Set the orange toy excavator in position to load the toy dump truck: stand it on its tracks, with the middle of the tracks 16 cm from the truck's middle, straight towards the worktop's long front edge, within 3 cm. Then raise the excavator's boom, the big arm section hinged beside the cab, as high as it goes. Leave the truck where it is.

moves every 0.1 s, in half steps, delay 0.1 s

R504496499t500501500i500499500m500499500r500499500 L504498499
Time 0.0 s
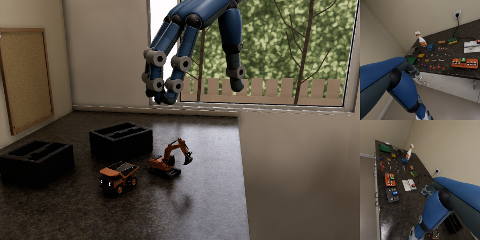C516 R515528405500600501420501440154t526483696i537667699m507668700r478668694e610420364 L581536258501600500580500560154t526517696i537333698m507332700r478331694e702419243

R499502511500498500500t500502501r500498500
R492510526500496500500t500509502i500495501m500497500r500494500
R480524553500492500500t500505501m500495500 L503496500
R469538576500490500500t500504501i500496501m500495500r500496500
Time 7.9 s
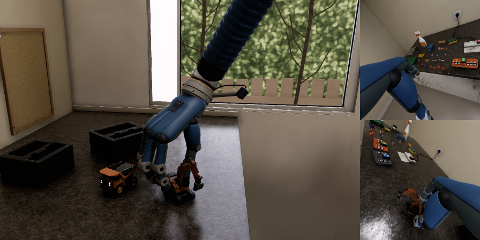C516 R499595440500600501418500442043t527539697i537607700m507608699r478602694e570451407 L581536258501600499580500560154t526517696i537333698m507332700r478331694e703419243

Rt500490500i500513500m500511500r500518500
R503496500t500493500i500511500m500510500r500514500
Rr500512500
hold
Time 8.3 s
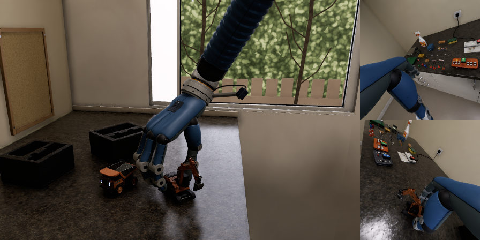C516 R498595440500600501418500442062t526531697i537619700m507619700r478618694e570451407 L581536258501600500580500560154t526517696i537333698m507332700r478331694e703419243

hold
hold
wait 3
R506482495494500497500
R509466492488500492500t500503501i500497500m500497500r500497500
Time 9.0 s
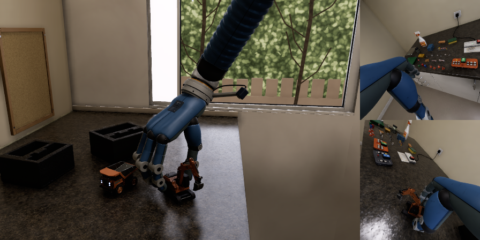C516 R498595440500600501418500442063t526530697i537620700m507620700r478621694e570451407 L581536258501600500580500560154t526517696i537333698m507332700r478331694e703419243

R513448485479500486500t500504500m500499500
R521438478475500482500t500503500i500496500m500497500r500497500
R526438472473500479500t500505500i500494500m500495500r500495500
R529444466473500479500i500494500r500495500
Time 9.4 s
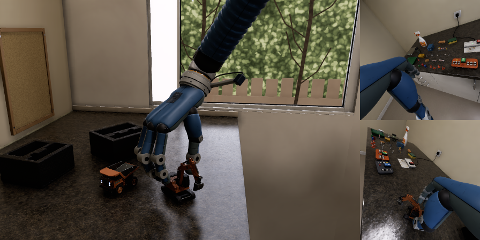C516 R501587437507599490418500442057t527534698i537616700m507617700r478617694e571449409 L581536258501600500580500560154t526517696i537333698m507332700r478331694e703419243

R524456467475500482500i500494500m500495500r500495500
R521468473481500485500t500504500i500496500m500495500r500495500
R515480484486500491500t500504500m500495500r500496500
Rt500499500m501500500
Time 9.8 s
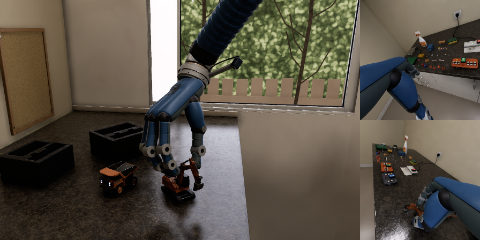C516 R505581431517596478418501442045t527539698i537609700m507610700r478611694e572447412 L581536258501600500580500560154t526517696i537333698m507332700r478331694e703419243

R506492497t500504499i500497499m500499499
Rt500503500i500496500m500496500r500497500
Rt500504500i500495500r500495500
Rt499503500i500496500m500496500r500495500
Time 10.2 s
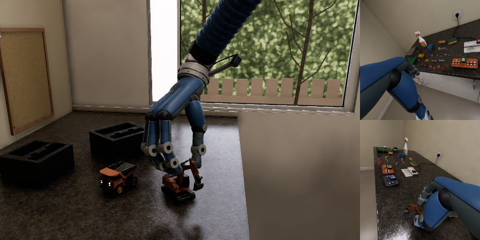C516 R505580430518595475418500442038t527542698i537605700m507607699r478607694e572447413 L581536258501600500580500560154t526517696i537333698m507332700r478331694e703419243

Rt499504500i500495500m500495500r500495500
Ri500495500m500495500r500495500
Rt500504500i500495500m500496500r500495500
Rt500504500i500495500m500495500r500495500
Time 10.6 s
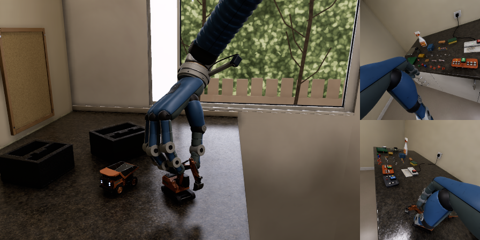C516 R505580430518595475418500442028t526546698i537599700m507601699r478601694e572447413 L581536258501600500580500560154t526517696i537333698m507332700r478331694e703419243

Rt500504500i500495500m500495500r500495500
Rt500504500i500495500m500495500r500495500
Rt500504500i500495500m500495500r500495500
Rt500504500i500495500m500495500r500495500
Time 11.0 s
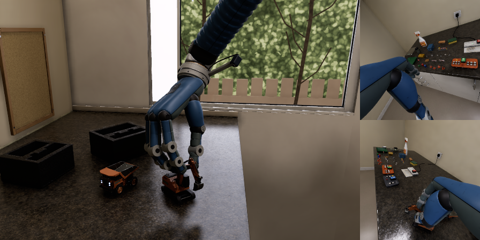C516 R505580430518595475418500442018t526550698i537594700m507595699r478595694e572447413 L581536258501600500580500560154t526517696i537333698m507332700r478331694e703419243

Rt500504500i500495500m500495500r500495500
Rt500504500i500494500m500495500r500495500
Rt500504500i500495500m500495500r500495500
Rt499500500i500499500m500495500r500496500
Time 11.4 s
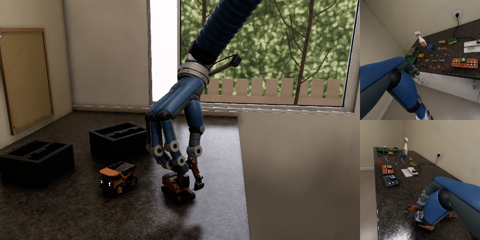C516 R505580430518595475418500442007t527555698i537587700m507589700r478588694e572447413 L581536258501600500580500560154t526517696i537333698m507332700r478331694e703419243

Rt500505498i500497498m500499499r500495500
Rt501512496i499493497m500499498
Rt502519494i499490496m500497497
hold
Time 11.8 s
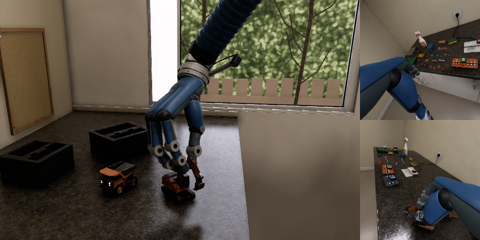C516 R505580430518595475418500442004t526557697i537586700m507588699r478583694e572447413 L581536258501600500580500560154t526517696i537333698m507332700r478331694e703419243

R500496503494500497500i500490496m501495498
R497496506489500491500
R494496511482500486500
R492498515478500485500
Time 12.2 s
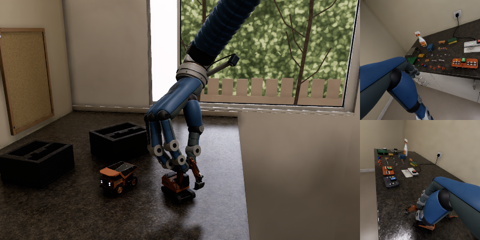C516 R505580430521594472419501442003t527557697i537586699m507588699r478582694e571449415 L581536258501600500580500560154t526517696i537333698m507332700r478331694e703419243

R491498517474500483500
R492498518473500482500
R491498517473502482500
R492498518473502482500
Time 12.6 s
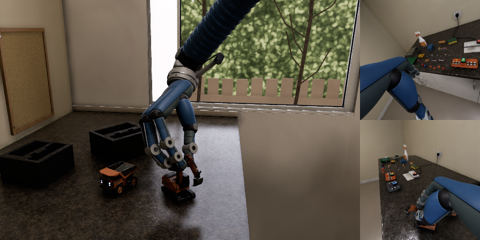C516 R504579432531586460419501441003t527557697i537586699m508587699r478582694e568457425 L581536258501600500580500560154t526517696i537333698m507332700r478331694e703419243

R491500517473502482500
R492500518474502483500
R492502515475502485500
R495502512479504489500
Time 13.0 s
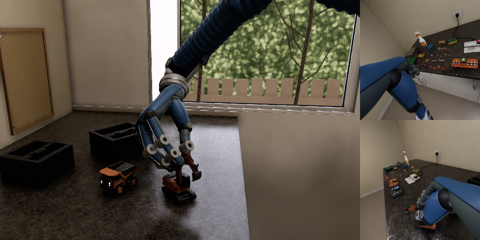C516 R502579435540575448419501441003t527557697i537586700m508587699r478582694e566469436 L581536258500600500580500560154t526517696i537333698m507332700r478331694e703419243

R500500508486504494500
hold
R504496499497502500500
hold
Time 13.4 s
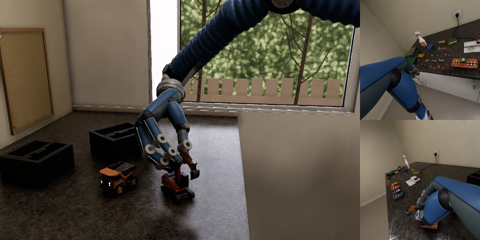C516 R501579436542570442419500442003t527558697i537586700m508587699r478582694e565477443 L581536258501600499580500560154t526517696i537333698m507332700r478331694e703419243

hold
hold
hold
Rt500508498i499494498m500498499
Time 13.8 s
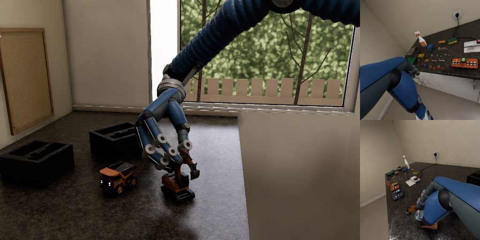C516 R501579436542570442419500442003t527558697i537586700m508587699r478582694e565477443 L581536258501600500580500560154t526517696i537333698m507332700r478331694e703419243

Rt499500500i500499500m500499500
Rt500499500i500502500m500502500r500502500
R504496499t500498500i500503500m500503500r500503500
Rt500497500i500504500m500504500r500505500
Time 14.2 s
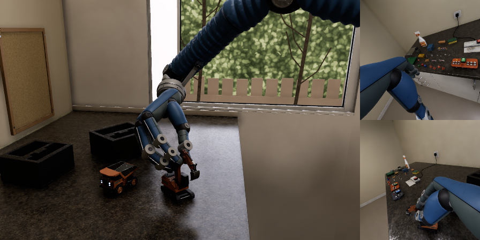C516 R501579436542570442419500442007t527555698i537588700m508589699r478583694e565477443 L581536258501600500580500560154t526517696i537333698m507332700r478331694e703419243

Rt500492500i500512500m500510500r500511500
R504496499t500487500i500515500m500514500r500514500
Rt500492500m500511501r500510499
Rt500497500m500506501r500512500
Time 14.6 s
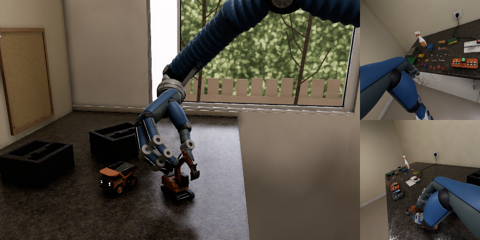C516 R501579436542569441419500442025t527548698i537599700m507599699r478594694e565477443 L581536258501600500580500560154t526517696i537333698m507332700r478331694e703419243

hold
R501482504t500494500i500507500m500508500r500512500
R497460511t500488501i500513500m500513500r500514500
R489428518506500503500t500493501i500507500m500507500r500507500e508480509
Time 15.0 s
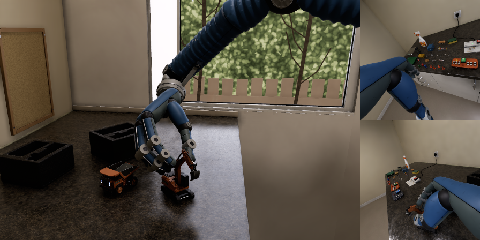C516 R501578436542569441419500442041t527541698i537608700m507609700r478609693e565477443 L581536258501600500580500560154t526517696i537333698m507332700r478331694e703419243

R488400522512500508500t500490500i500510500m500510500r500510500
R486380521521500514500t500495500i500504500m500504500r500504500
R491376517529498520500t500488500i500512500m500512500r500512500
R494386511530498521500t500496500i500503500m500503500r500503500
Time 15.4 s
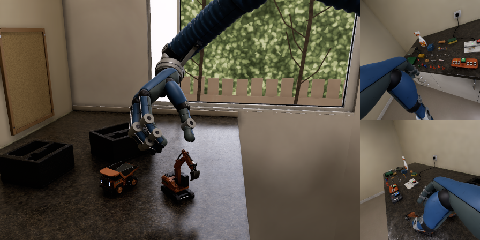C516 R498564440538575446418500443063t526531698i537619700m507619700r478620694e568467442 L581536258501600500580500560154t526517696i537333698m507332700r478331694e703419243

R498408507527498518500t500490500i500510500m500510500r500510500
R500436506519498512500t500486500i500514500m500513500r500514500
R501466504511496506500m500513500
hold
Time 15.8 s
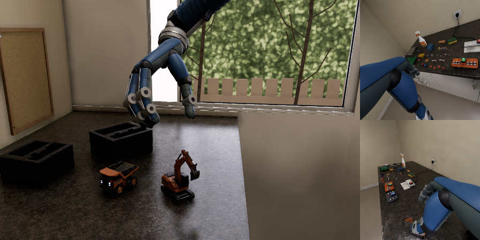C516 R497551442529585457418500443085t526520698i537631700m507631700r478632694e573451432 L581536258501600500580499560154t526517696i537333698m507332700r478331694e703419243

hold
hold
R506494497500500500500
hold
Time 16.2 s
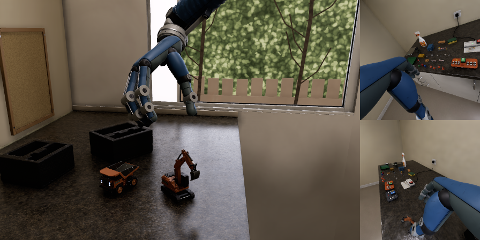C516 R496550443530586459419500442100t526512698i537638700m507638700r478639694e573450431 L581536259501600499580500560154t526517696i537333698m507332700r478331694e703419243

hold
hold
hold
hold
hold
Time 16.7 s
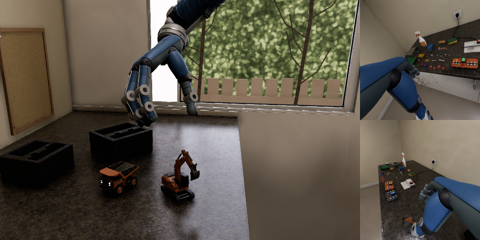C516 R497550442529587459419500442100t526512698i537638700m507638700r478639694e573450431 L581536258501600500580500560154t526517696i537333698m507332700r478331694e703419243

R504496499
hold
hold
hold
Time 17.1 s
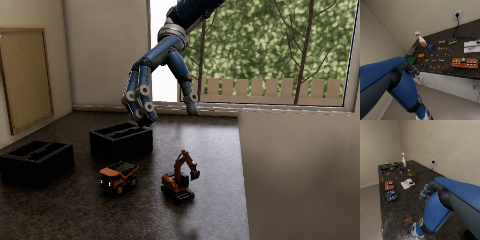C516 R497550442529586459418500442100t526512698i537638700m507638700r478639694e573450431 L581536258501600500580500560154t526517696i537333698m507332700r478331694e703419243

hold
hold
hold
hold
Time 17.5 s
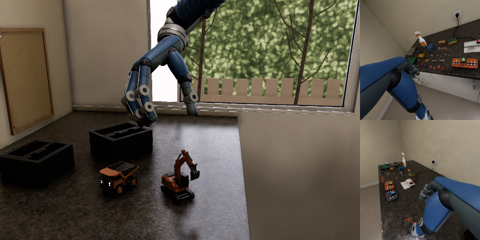C516 R497550442529586459418500442100t526512698i537638700m507638700r478639694e573450431 L581536258501600500580500560154t526517696i537333698m507332700r478331694e703419243

done
